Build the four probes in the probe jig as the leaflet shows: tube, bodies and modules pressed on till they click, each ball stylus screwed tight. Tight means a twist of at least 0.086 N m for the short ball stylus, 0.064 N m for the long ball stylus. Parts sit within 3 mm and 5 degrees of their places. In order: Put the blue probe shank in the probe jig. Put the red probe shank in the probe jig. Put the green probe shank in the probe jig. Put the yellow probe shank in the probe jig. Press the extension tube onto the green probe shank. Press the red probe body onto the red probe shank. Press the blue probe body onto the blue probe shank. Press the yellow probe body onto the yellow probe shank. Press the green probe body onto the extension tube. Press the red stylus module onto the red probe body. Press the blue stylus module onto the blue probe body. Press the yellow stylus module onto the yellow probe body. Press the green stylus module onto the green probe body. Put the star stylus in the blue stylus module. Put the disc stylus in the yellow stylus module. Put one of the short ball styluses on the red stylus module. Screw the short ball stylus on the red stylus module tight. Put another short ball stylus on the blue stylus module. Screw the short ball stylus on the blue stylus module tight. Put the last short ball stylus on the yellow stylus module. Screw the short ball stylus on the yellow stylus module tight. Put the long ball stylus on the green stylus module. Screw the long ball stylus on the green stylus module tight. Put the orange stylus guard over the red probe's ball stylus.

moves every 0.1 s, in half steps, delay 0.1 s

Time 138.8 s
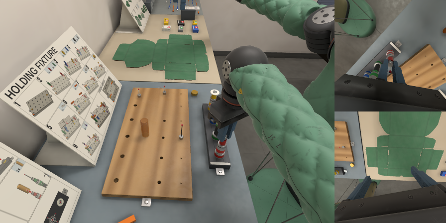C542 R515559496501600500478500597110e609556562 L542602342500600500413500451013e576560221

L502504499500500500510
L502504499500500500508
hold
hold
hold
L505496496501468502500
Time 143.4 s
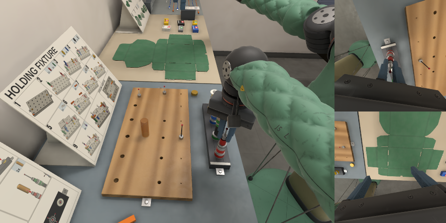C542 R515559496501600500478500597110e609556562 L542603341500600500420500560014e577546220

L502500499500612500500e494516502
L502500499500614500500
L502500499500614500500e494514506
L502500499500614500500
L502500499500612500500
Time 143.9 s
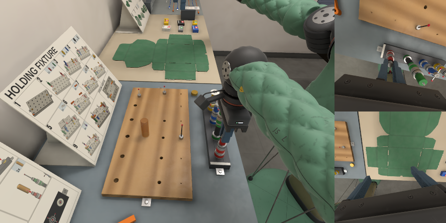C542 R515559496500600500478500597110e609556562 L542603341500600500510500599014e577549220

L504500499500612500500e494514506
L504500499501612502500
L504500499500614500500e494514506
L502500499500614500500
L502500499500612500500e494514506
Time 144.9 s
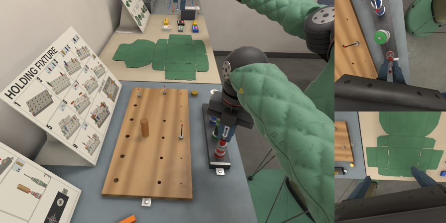C542 R515559496501600500478500597110e609556562 L542603341500600500583500444014e577555220

L502500499500614500500
L504500499500612500500e496514501
L504500499500614500500
L504500499500612500500e496512501
Re484516496 L502500499500612500500
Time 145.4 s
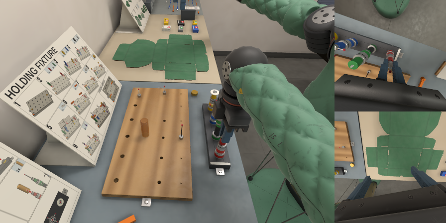C542 R515559496501600500478500597110e609556562 L542603341500600500494500400014e576557220

L501500498500612500500e495510506
L501500498500614500500
L502500499500582500500
L504500499500538500500
hold
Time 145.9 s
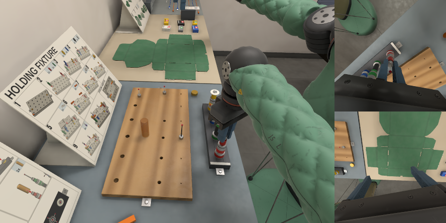C542 R515559496501600500478500597110e609556562 L542603341500600500415500448014e576560221

hold
L502500499500498500510
L502500499500498500508
hold
hold
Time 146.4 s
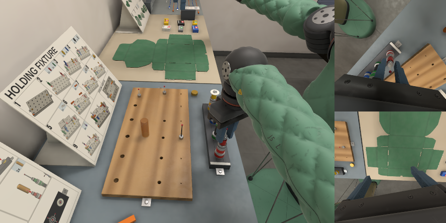C542 R515559496501600500478500597110e609556562 L542603341500600500413500451024e576560221

hold
L503496497500472500500
L503496497500428500500e498496501
L502494499500398500500
L502494499501388502500e497492503
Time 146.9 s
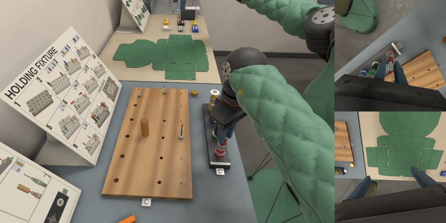C542 R515559496501600500478500597110e609556562 L542603341500600500427500432022e576559220

L502496499501388502500
L504496499500386500500e497492503
L504498499502388499500
L501498498500388500500
L501496498500388500500e497492503
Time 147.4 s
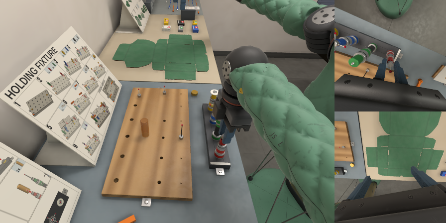C542 R515559496501600500478500597110e609556562 L543603341500600500521500402022e577557220

L502496499500388500500
L504498499500388500500
L504500499500386500500e497492503
L502498499500386500500
L502496499500386500500
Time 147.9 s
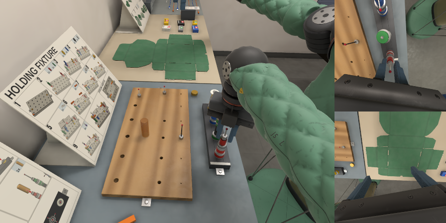C542 R515559496501600500478500597110e609556562 L543603341500600500595500468022e577554220

L501496498500388500500e497496503
L503496497500388500500
L504498499500386500500e497492503
L502498499500388500500
L502498499500388500500e495492506
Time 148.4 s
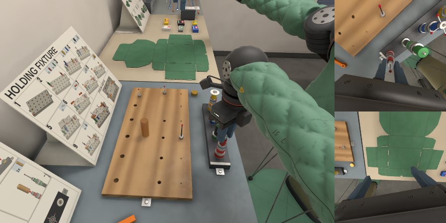C542 R515559496501600500478500597110e609556562 L543603341500600500576500565022e577551220

L502498499500386500500
L504496499500386500500e498490501
L503496497500390500500
L503498497501388502500e499490502
L502498499501388502500
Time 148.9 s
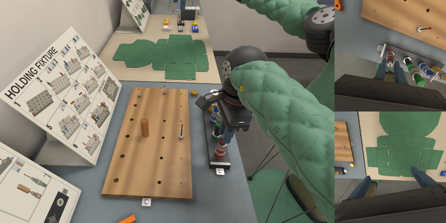C542 R515559496501600500478500597110e609556562 L542602341500600500483500598022e577548220

L502496499502386499500e497490505
L502498499502388499500
L501498498500388500500
L504498499500406500500e496488507
L504496499500448500500
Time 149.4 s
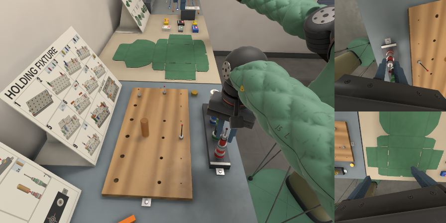C542 R515559496501600500478500597110e609556562 L542603341500600500407500536022e578545220

hold
L502498499500498500500
hold
hold
L503496497501500502479
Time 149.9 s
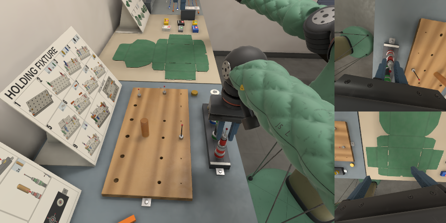C542 R515559496501600500478500597110e609556562 L542603341500600500401500513022e578543220

hold
hold
L502498499
hold
hold
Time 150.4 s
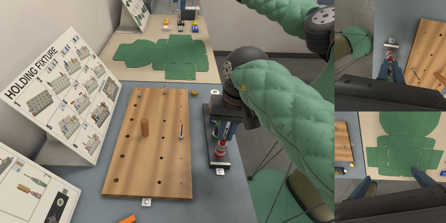C542 R515559496501600500478500597110e609556562 L542602341500600500401500513014e578543220

L502498499500518500500
L502500499500560500500
L502500499500596500500
L502502499500610500500
L502502499500612500500e492518507
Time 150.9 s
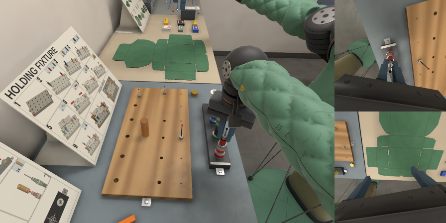C542 R515559496501600500478500597110e609556562 L542602341500600500418500557014e578545220

L502502499500614500500
L504502499500612500500e494518502
L504502499500614500500
L502502499502612499500e495516504
L502502499502614499500
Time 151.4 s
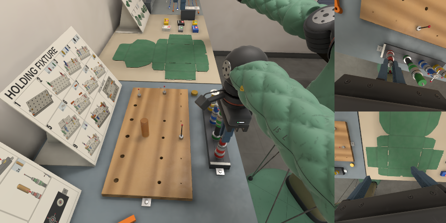C542 R515559496501600500478500597110e609556562 L542602341500600500508500600014e577549220

L502502499500612500500
L504502499501614502500e496516501
L504502499501612502500
L504502499500612500500
L502502499500612500500e492516509
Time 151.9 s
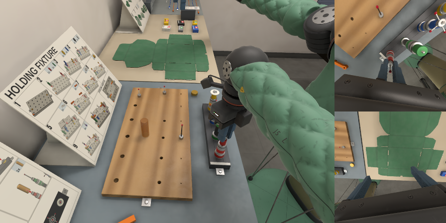C542 R515559496501600500478500597110e609556562 L543602341500600500590500544014e577551220

L502502499500612500500
L502502499500612500500
L502502499500616500500e494514506
L504502499500616500500
L504502499501616502500
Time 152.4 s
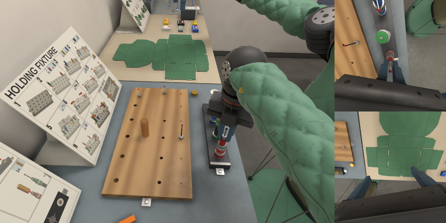C542 R515559496501600500478500597110e609556562 L542602341500600500584500446014e576554220

L502502499501614502500e496516501
Re486510496 L501502498500614500500
L502502499500614500500e496512501
L502502499500612500500
L502502499500614500500
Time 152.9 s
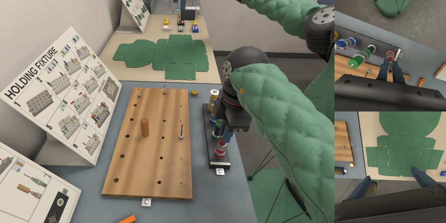C542 R515559496501600500478500597110e609556562 L542602341500600500497500400014e576557220

L504502499500614500500e496516501
Re486514496 L504502499500612500500
L504502499500606500500e497510503
L502502499500566500500
L502502499500526500500
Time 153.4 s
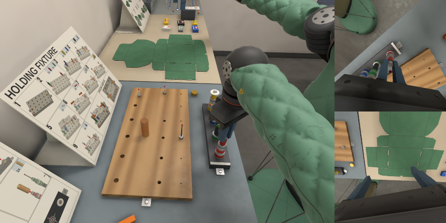C542 R515559496501600500478500597110e609556562 L542603341500600500415500447014e576559220

hold
hold
L504502499502498499510
L504502499502498499508
hold
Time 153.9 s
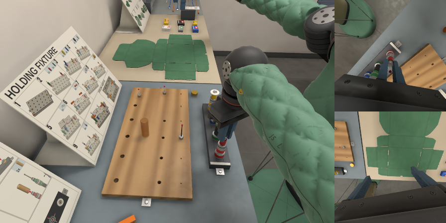C542 R515559496501600500478500597110e609556562 L542603341500600500413500452014e576559220

hold
L502496499500492500500
L501494498500454500500
L501494498500412500500
L504496499500392500500e497492503
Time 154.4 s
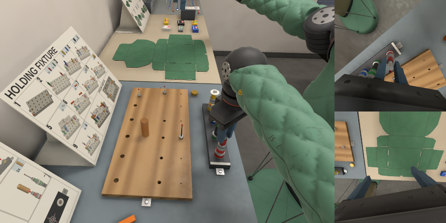C542 R515559496501600500478500597110e609556562 L542603341500600500426500433022e576559220

L504496499500388500500
L502496499500386500500
L502496499500386500500e495492506
L502496499500388500500
L503498497500388500500
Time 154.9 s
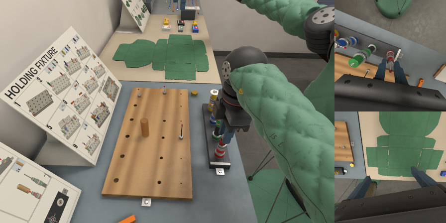C542 R515559496501600500478500597110e609556562 L542602341500600500518500402022e577556220

L503498497500386500500e496492507
L502498499500388500500
L502496499500388500500
L502496499500386500500
L503498497500388500500e496488507
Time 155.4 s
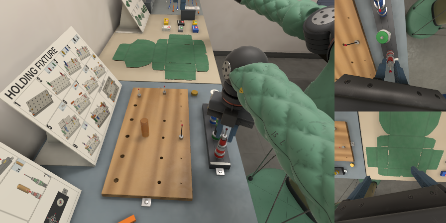C542 R515559496501600500478500597110e609557561 L542602341500600500594500466022e577554220

L503498497500386500500
L502498499500388500500
L502498499500388500500
L502498499500386500500e494490508
L504498499500386500500
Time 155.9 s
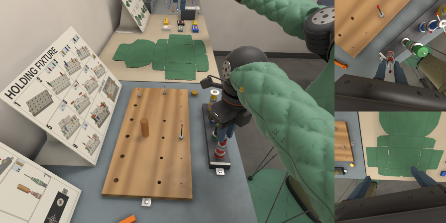C542 R515559496501600500478500597110e609557561 L542603341500600500578500563022e577551220

L504496499500386500500
L503498497502386499500e500492500
L501496498502386501500
L502498499500386500500
L502498499500388500500e495492506
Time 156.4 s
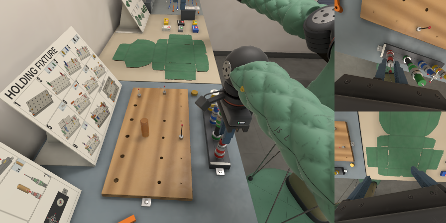C542 R515559496501600500478500597110e609556562 L542602341500600500486500599022e578548220

L502498499500386500500
L504496499500388500500
L504496499500388500500e497486505
L501498498500390500500
L501498498500418500500
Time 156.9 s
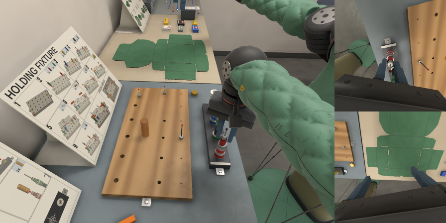C542 R515559496501600500478500597110e609556562 L542602341500600500407500538022e578544220

L504498499500466500500
L504498499501492502500
hold
hold
L502496499500500500478
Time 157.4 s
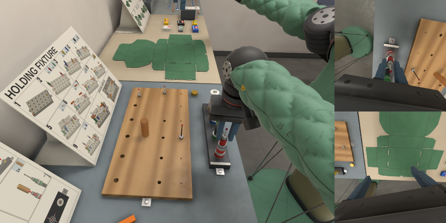C542 R515559496501600500478500597110e609557561 L542603341500600500401500513022e578543220

hold
hold
hold
L503498497500502500500
L503498497500534500500
L502500499500578500500
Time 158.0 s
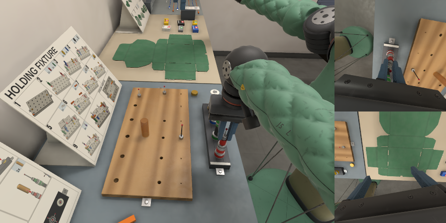C542 R515559496501600500478500597110e609557561 L542602341500600500401500513014e578543220

L502500499500604500500e492518502
L502502499500612500500
L501502498500612500500e494516502
L501502498500612500500
L502502499500612500500
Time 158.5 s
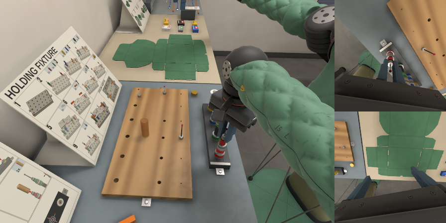C542 R515559496501600500478500597110e609556562 L542602341500600500447500585014e578546220

L502502499500614500500e493518504
L502502499500612500500
L502502499501614502500e495514504
L502502499501614502500
L504502499500612500500
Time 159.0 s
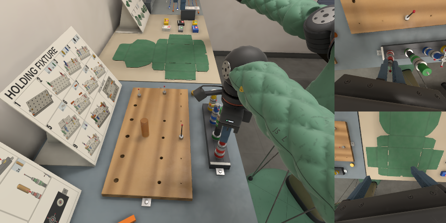C542 R515559496501600500478500597110e609556562 L542602341500600500546500589014e577549220

L502502499500614500500e492516509
L502502499500614500500
L502502499500614500500
L504502499501614502500e496514501
Re489506497 L504502499501612502500
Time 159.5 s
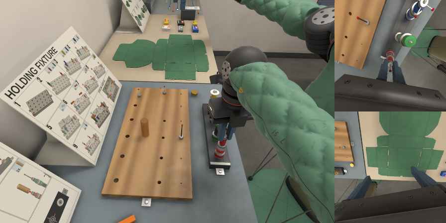C542 R515559496501600500478500597110e608557561 L542602341500600500600500506014e577553220

L504502499500614500500
L502502499500612500500
L502502499500614500500e495514504
L502502499500612500500
L502502499500614500500
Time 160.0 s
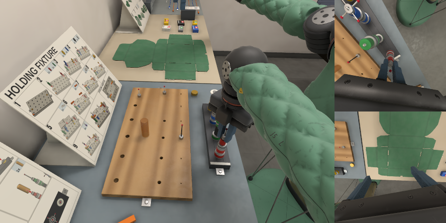C542 R515559496501600500478500597110e609556562 L542602341500600500557500418014e577555220

L502502499501612502500e495510506
Re486510496 L504502499501612502500
L504502499500614500500
L502502499500610500500
L502502499500612500500
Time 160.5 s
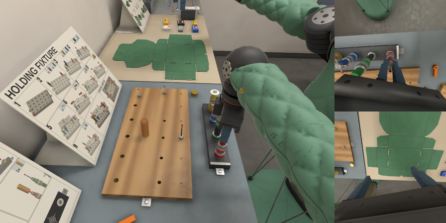C542 R515558496501600500478500597110e609556562 L542603341500600500458500409014e576557220

L503502497500594500500
L503502497500550500500
hold
hold
L502502499500500500510
